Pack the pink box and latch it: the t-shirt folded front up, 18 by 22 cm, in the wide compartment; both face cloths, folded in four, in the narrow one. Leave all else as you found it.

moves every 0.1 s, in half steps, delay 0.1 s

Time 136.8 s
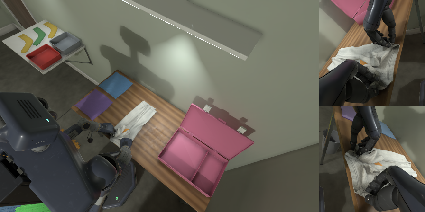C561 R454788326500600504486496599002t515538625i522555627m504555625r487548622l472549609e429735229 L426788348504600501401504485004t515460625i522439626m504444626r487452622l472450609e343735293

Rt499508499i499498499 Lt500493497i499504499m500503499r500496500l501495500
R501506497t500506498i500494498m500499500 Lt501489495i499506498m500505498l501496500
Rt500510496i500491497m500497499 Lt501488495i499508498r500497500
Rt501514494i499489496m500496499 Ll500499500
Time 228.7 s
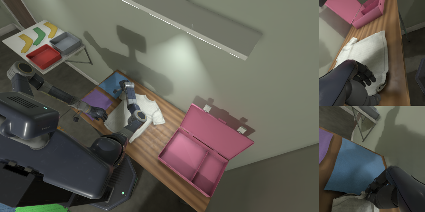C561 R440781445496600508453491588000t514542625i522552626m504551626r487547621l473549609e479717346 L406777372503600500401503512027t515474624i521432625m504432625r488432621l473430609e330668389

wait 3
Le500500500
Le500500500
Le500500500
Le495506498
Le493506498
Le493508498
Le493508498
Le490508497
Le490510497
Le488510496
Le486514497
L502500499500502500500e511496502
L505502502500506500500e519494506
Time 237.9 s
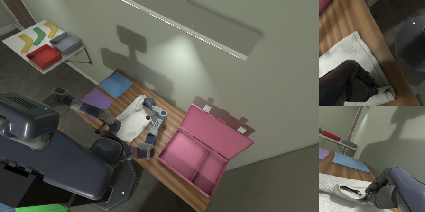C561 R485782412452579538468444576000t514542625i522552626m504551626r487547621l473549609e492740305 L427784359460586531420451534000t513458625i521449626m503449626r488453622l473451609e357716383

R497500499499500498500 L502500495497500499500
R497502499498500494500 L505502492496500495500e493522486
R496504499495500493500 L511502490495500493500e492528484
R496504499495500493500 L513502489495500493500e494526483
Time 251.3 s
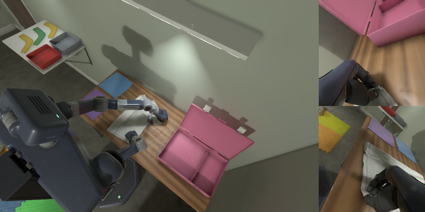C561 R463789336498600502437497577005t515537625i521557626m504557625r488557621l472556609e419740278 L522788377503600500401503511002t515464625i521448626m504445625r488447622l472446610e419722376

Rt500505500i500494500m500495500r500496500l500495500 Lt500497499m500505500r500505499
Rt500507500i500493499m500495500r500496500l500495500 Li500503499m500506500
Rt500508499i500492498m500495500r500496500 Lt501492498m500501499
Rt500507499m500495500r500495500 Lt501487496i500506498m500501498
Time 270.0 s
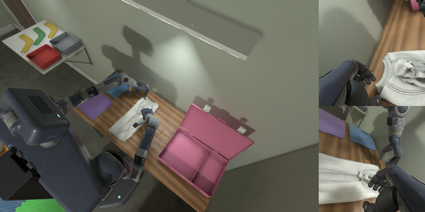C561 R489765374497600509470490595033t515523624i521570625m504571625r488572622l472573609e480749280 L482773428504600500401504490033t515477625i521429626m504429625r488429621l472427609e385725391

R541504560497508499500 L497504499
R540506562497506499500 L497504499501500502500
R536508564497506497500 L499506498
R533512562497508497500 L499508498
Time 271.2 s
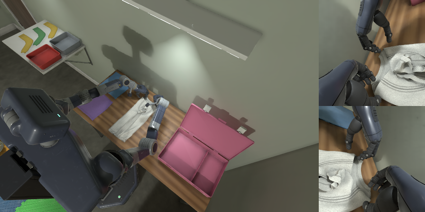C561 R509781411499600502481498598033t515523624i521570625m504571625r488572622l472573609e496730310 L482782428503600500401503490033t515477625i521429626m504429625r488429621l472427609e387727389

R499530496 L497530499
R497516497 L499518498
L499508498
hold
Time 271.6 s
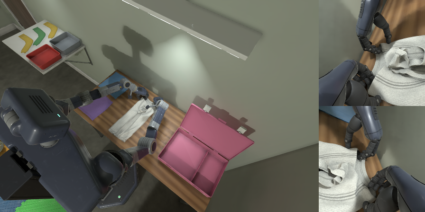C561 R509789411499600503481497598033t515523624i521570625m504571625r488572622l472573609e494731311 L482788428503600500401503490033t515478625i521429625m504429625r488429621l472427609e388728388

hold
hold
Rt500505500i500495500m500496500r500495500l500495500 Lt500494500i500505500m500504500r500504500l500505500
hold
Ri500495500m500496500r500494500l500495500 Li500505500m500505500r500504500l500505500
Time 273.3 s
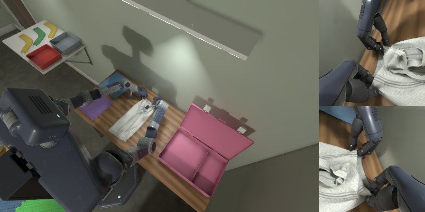C561 R509788411499600503481497598003t515536625i522554627m504555626r487548621l472552610e494731311 L482788428504600500401504490001t515462626i522445627m504446626r488446621l472448609e388728388

Rt500504499i499498499m500494499 Lt500494498i499505499m500502499r500507500
Rm500493499 Lt501489497i499508498m500503498
Rt500510497i499492498m500497498 Lt501484495i499509497m501503497
Rt501515496i499490497m500497498 Li499509497
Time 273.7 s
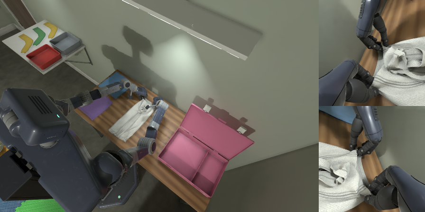C561 R509788411500600503481497598002t515536626i521554627m504551627r487547621l472549609e494730311 L482788428504600500401504491000t515461626i522446627m504448626r488452622l472451609e389728388

Rt501517495i499489497m500497497 Lt501484495
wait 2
Lm500505498
R501502496t502525491i499486495m501493497 L497502499t502477491i498514494m500507497
R501498496t504536483i498480491m501490495 L497498499t504466484i498520491m500510495
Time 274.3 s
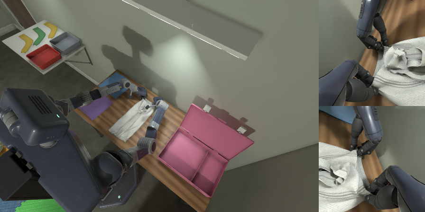C561 R509788411500600503481497598001t515537626i521553626m503553626r487547621l472549609e494730311 L482788428504600500401504490000t515460626i522445627m504447626r488453621l472451609e388728388

R500490494499500498500t505540479i498477489m502489494 L497490497501500502500t505461480i498523489m501511494
R497478492499500496500t504540479 L494478496503500501500
R495464491501500496500i497476489m501489494 L493464492504500501500
R491456488502500495500e508504482 L491456488506500498500
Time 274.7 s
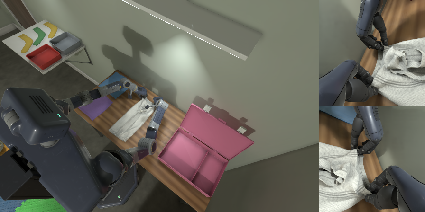C561 R509786411501600502481498598000t515539625i521554627m505552626r487547621l472549609e494731310 L482786428503600501400503491000t514459625i520445627m504448626r488453621l472451609e387728388

R487454481504500494500 L486452484508500497500
R482452475507500495500 L482452479507500495500
R479458467507500495500 L480456473507500495500
R477466466507500495500 L476464470507500495500
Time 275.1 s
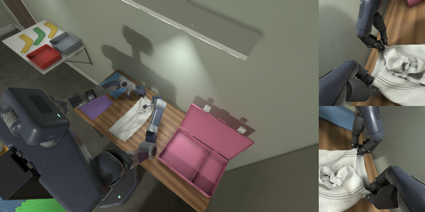C561 R507776407505600506481495598000t515539625i521554627m502552626r487547621l472549609e495735304 L479776425505600506401506491000t514459625i521445627m505447626r488453621l472451609e381730388

R478474468505500496500 L479474471505500496500
R480482473503500497500 L482482475504500499500
R486488479 L487488481502500499500
R490492484502498499500 L491492488502500499500
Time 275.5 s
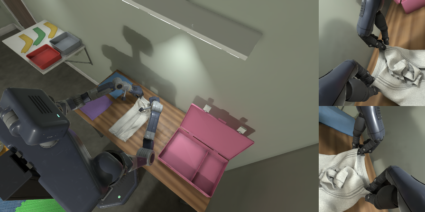C561 R502770401508599510481491598000t515539625i521554627m502552626r487547621l472549609e492740297 L475770420508599510401509491000t514459625i521445627m505447626r488453621l472451609e374734384

R493496492 L495496493
R496498495500500500500
hold
hold
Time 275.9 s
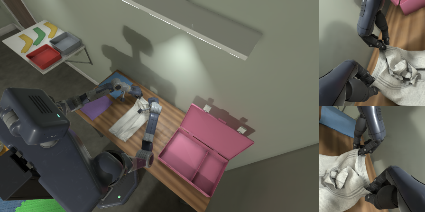C561 R501770399508599511480491598000t515539625i521554627m502552626r487547621l472549609e491741295 L474769418508599511401509491000t514459625i521445627m505447626r488453621l472451609e373735383

hold
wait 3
Le508506493
Le516518479
Le523524470
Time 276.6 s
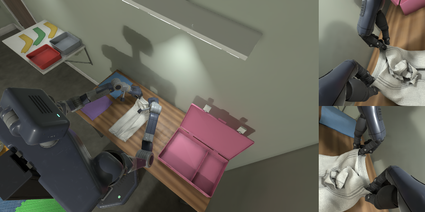C561 R501770399508599511480491598000t515539625i521554627m502552626r487547621l472549609e491741295 L474769418508599511401509491000t514459625i521445627m505447626r488453621l472451609e373735382

Le524522468
Le525518470
Le526518471
Le526516471
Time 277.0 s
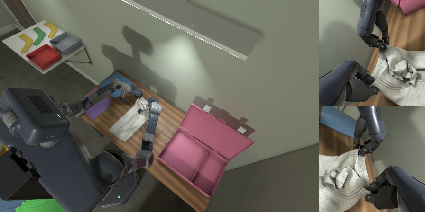C561 R501770399508599511480491598000t515539625i521554627m502552626r487547621l472549609e491741295 L474769418508599511401509491000t514459625i521445627m505447626r488453621l472451609e378740375

Le526512473
L497496497e522510477
R495494493501500497500 L495494493502500499500
R491488488503500497500 L491488488503500497500
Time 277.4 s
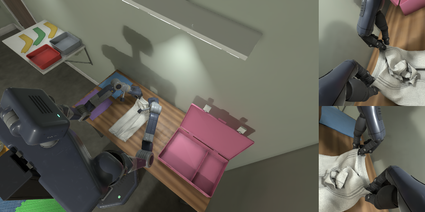C561 R501770399508599511480491598000t515539625i521554627m502552626r487547621l472549609e491741295 L473769418508599511401509491000t514459625i521445627m505447626r488453621l472451609e383743369

R484482478505500496500 L482482481505500496500
R476476468507500495500 L477476472509500495500
R470472458510500492500 L472472463511500494500
R466472453512500491500 L467470457512500491500
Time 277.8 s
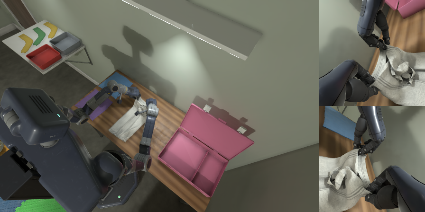C561 R497765394512598516479487597000t515539625i521554627m502552626r487547621l472549609e488744291 L470765413512598516401514492000t514459625i521445627m505447626r488453621l472451609e381746364

R462478448512500491500 L463476450513500489500
R459484445513500489500 L457486447514500491500
R458492443513500489500 L457494447512500491500
R458498443512500491500 L459498447512500491500
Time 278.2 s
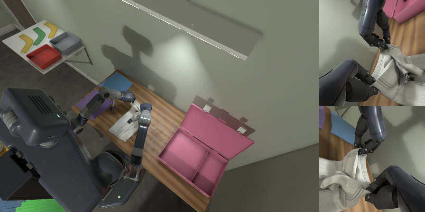C561 R489761383519595526478478595000t515539625i521554627m502552626r487547621l472549609e476750279 L462760403519595526403522493000t514459625i521445627m505447626r488453621l472451609e375751348

R458502443510500492500 L457500445512500491500
R457502441510500492500 L457500445510500492500
R459500440512500491500 L459502445511500494500
R460500442512500491500 L459502445512500493500
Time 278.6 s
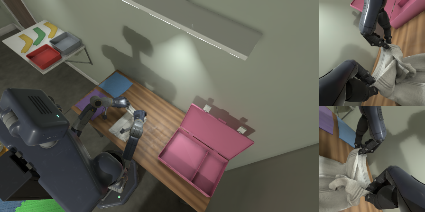C561 R480761370525591534477472593000t515539625i522555627m502552626r487547621l472549609e454752265 L453760391526591534404529495000t514459625i521445627m505447626r488453621l472451609e372751323

R458504443509500490500 L459504445512500491500
R458510443509500490500e404448430 L459510445510500492500
R461518444510500492500 L460518449510500492500
R462526448511500494500 L461526450510500492500e455440423
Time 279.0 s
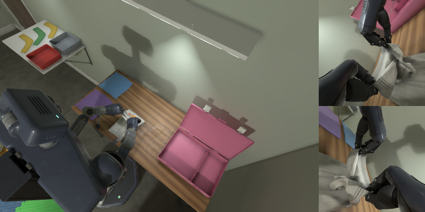C561 R471762358531586541475466590000t515539625i522555627m502552626r487547621l472549609e432743250 L444762380531586541406535498000t514459625i521445627m505447626r488453621l472451609e368742298

R463534450510500492500 L461532452510500492500
R463536452510500492500 L464536454511500494500
R467538455508500493500 L467540457511500494500
R470538458506502494500 L471540462509500495500
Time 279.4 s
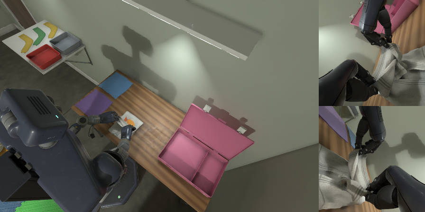C561 R463769348535580548472460587000t515539625i522555627m502552626r487547621l472549609e427731231 L436769369536580547409540501000t514459625i521445627m505447626r488453621l472451609e357729284

R475536467505502496500 L475536471507500495500
R482530475505500496500 L482530479
R490520484 L488520485502500499500
R494512489 L495510491502498499500
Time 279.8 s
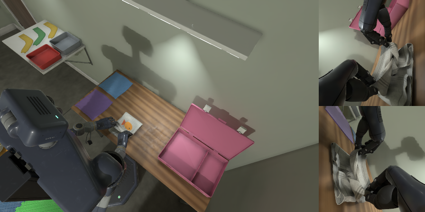C561 R458776341538577551471457586000t515539625i522555627m502552626r487547621l472549609e437726220 L431776363538577551410543503000t514458625i521445627m505447626r488453621l472451609e348722281

L497504497
L498502501
hold
hold
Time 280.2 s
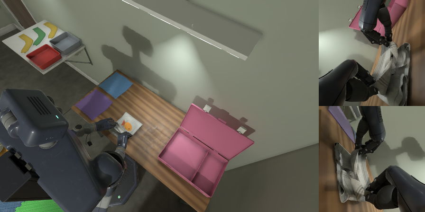C561 R458777340538577551471457586000t515539625i522555627m502552626r487547621l472549609e438726219 L431777363538577551410543503000t514458625i521445627m505447626r488453621l472451609e349721280

hold
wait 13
Le493502505
Le479502514
Le469502520
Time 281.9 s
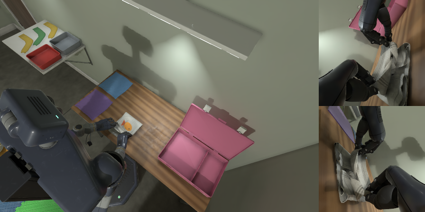C561 R458777340538577551471457586000t515539625i522555627m502552626r487547621l472549609e438726219 L431777363538577551410543503000t514458625i521445627m505447626r488453621l472451609e348721280

L500500500e469502520
R499502498501500497500 L499502498502500499500
R499504496505500496500 L499504496505500496500
R495512491509500495500 L494512489507502495500
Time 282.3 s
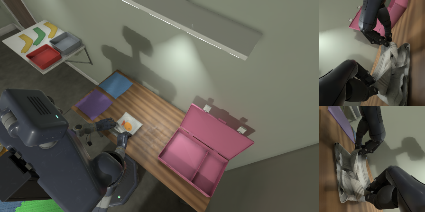C561 R457777340539576551471457586000t515539625i522555627m502552626r487547621l472549609e439726218 L431777363539576552410543503000t514458625i521445627m505447626r488453621l472451609e343721284

R491516486510502492500 L490516484510502492500e520488480
R487520481513502489500 L488518483515500488500
R484524478519500487500 L485520482519498487500
R487522481519500487500 L485522482519500487500
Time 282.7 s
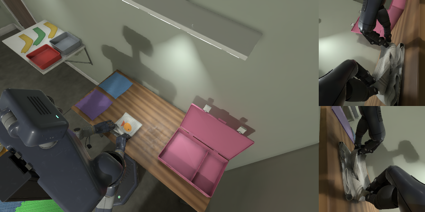C561 R456780337544570557469452582000t515539625i522555627m502552626r487547621l472549609e447726216 L429780360544570557413549507000t514458625i521445627m505447626r488453621l472451609e348719279

R490518484515500488500e533510503 L488518485515500488500
R490512491510500492500 L493512492510500492500
R494506494505500496500 L494508496507500495500e499504503
R499502496503500497500
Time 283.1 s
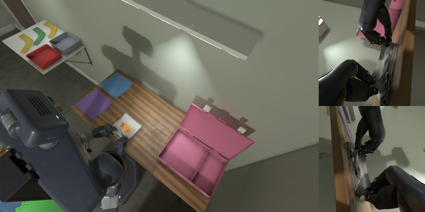C561 R454784334548559564464446576000t515540625i522555627m502552626r487547621l472549609e455728216 L427783357548559564417554512000t514458625i521445627m505447626r488453621l472451609e355719276

R499502498
hold
hold
hold
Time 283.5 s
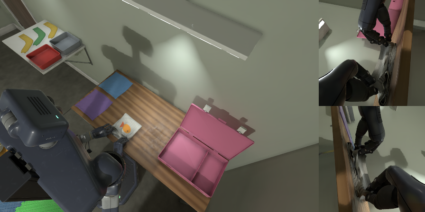C561 R453784334549557566463445575000t515540625i522555627m502552626r487547621l472549609e456728216 L426784356549557565418555514000t514458625i521445627m505447626r488453621l472451609e354719276

hold
Rt504535482i497477490m503491495r500502500l500502500 Lt505466483i499521491m500510495r500498500l500499500
Rt502518492i499493497m502500498r499509501l499506500 Lt503484492i500508496m499500498r499491501l498492501
Rt500495498i499507499m501513500r499516501l499517501 Lt501507498i501493499m499489499r499484501l499481501
Rt499485499i499514499m501513499r500519500l500519500 Lt501517499i501486500m499488499r500480501l500479500
Rt500481500i499517499m501515499r501513500l501514500 Lt501520500i500485499m500485500r501487500l501486499
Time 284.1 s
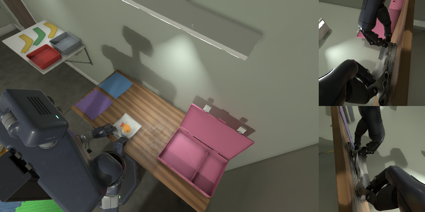C561 R453784334549557566463445575001t515541624i522557627m503556625r487555622l471555610e456728216 L426784356549557565418555514000t514458624i521443626m504444625r487445622l471443610e354719276

Ri499512498m501509500r501509499l501507499 Lm500489500r501491499l501493499
Rt500495500i499503499m500504500l501504499 Lt500505500i500497499m500495500
Ri500498500r500502500 Li500501500m500500501l501499500
Rl500502500 Lm500502500
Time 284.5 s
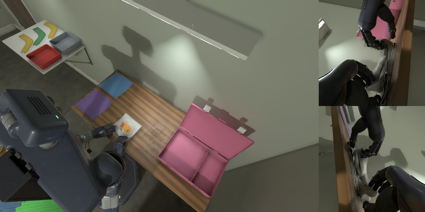C561 R453784334549557566463445575033t515523624i520571625m504570625r488570621l472570609e456728216 L426784357549557565418555513032t515477624i521429625m504429625r488430621l472428609e354719276

Lt500496500m500499500r500504500l500504500
Lt500491499i500502499m500500499
Li500503499
Lm500501500r500502500l500502500
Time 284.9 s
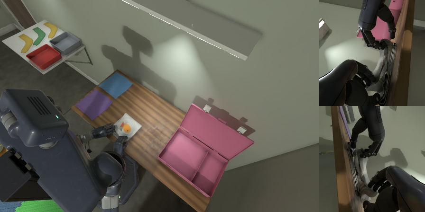C561 R453784334549557566463445575031t515524624i521570626m504570625r488570622l472572609e456728216 L426784356549557565418555513025t515471624i521432625m504430625r488433621l472431609e354719276

Lt500499500i500501500m500501500
Lt500501500i500499500r500502500
Lt500502500l500501500
Lt500502501i500499501
R499502504 L501502502t500502501
L499502504t500502501
Lm500501500r500501500l501501500
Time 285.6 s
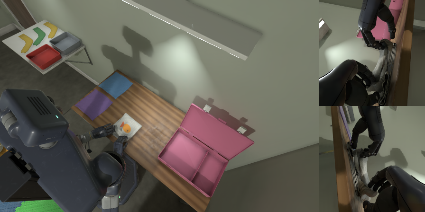C561 R453784334549557566463445575031t515524624i521570626m504570625r488570622l472572609e456728217 L426784357549557565418555513024t515470624i521432625m504431625r488436621l472433609e354719276

hold
L500500500l500501500
Ll500501500
hold
R500500500499500503500 L500500500498498501500
R499498498495500504500 L497498499497496503500
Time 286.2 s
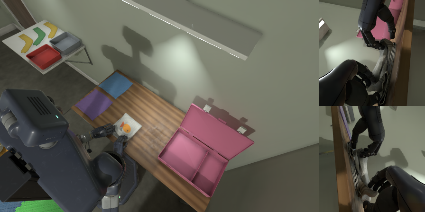C561 R453784334549557566463445575031t515524624i521570626m504570625r488570622l472572609e456728217 L426784357549558565418555513024t515471624i521432626m504431625r488437621l473435609e354720277

R498498494492498507500 L496498495495492504500e493484492
R495498491489496510500 L495498491492488507500e486476490
R493494488486496514500 L492496490487484511500
R490492484480496516500 L489494487481482513500
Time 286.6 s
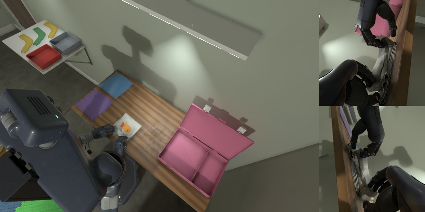C561 R452784333544565562465448578031t515524624i521570626m504570625r488570622l472572609e455726215 L425784356541563566414552504024t515471624i521432626m504431625r488437621l473435609e353716275

R489492481478496516500 L485492482479482514500
R487492475479496518500 L482490479478484516500
R485490471477496519500 L478488480478486516500t500505500i500499500m500499501r500493500l500493500e469456490
R485486471477496519500 L475486484480490516500e419468523
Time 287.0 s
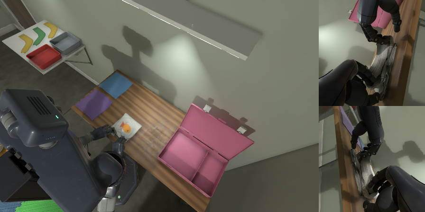C561 R449783327533579552469457585031t515524624i521570626m504570625r488570622l472572609e451720211 L421782351525577559410541485024t515471624i521432626m504431625r488437621l473435609e352707270

R487484475476496517500 L476484485481496518500e379484559
R490480478476496517500 L479486484477504519500i500499500
R496466489479500518500 L485472488474504516500e402500582
R506450500481502518500 L493450505475498513500e410512603
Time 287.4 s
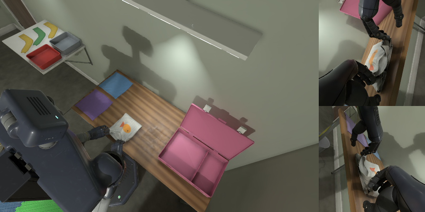C561 R446779321520591537472469591031t515524624i521570626m504570625r488570622l472572609e439712208 L416779347514588545406525479030t515476624i521431626m504430626r488430621l473428609e330703280

R512448510481504518500 L500446517475494513500
R514456521480506516500 L511454524472494512500
R519470536482506515500 L524468532471496508500
R527482550484508514500e458578602 L535482538472498506500
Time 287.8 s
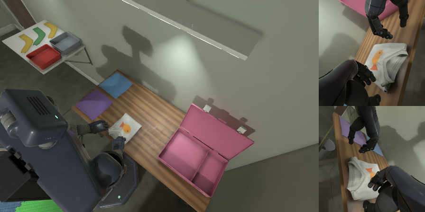C561 R448769324510597523479479596031t515524624i521570626m504570625r488570622l472572609e419710218 L416769350505596526405513472030t515476624i521431626m504430626r488430621l473428609e315710305

R527490550483506511500 L539490537477506506500
R523496539481502507500 L534496530481516505500
R514500527483500506500 L525498521484520504500
R509500518485500505500e533552545 L517498511486518503500
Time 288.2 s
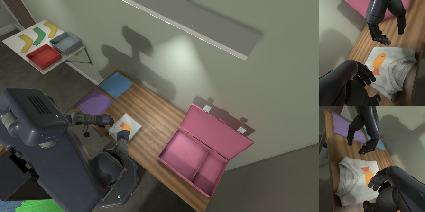C561 R453767333504599510484491598031t515524624i521570626m504570625r488570622l472572609e415727239 L424767357503600510403505478030t515476624i521431626m504430626r488430621l473428609e322729325

R504500511490500502500e534538524 L510498505490514502500
R502500506494500500500 L505498502494508500500
Re518512502 L503500501
hold
